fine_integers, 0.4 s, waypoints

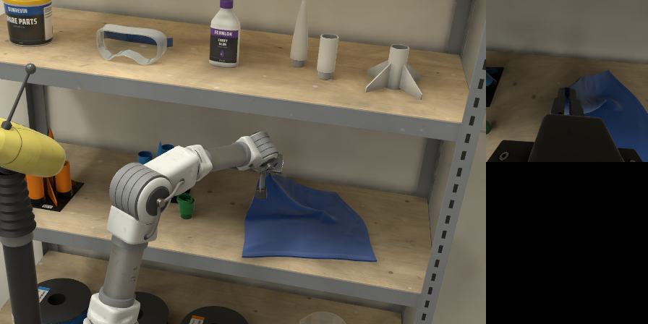R 576 263 143, 56 55 -63, 70 -71 0, 7. Camera -306 -872 930, 51 72 -47, 83 -55 6
57561,26288,14273,-23822,-9701,-11384,696

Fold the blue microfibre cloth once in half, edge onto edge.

51566,21421,8822,-24468,-10035,-10387,631
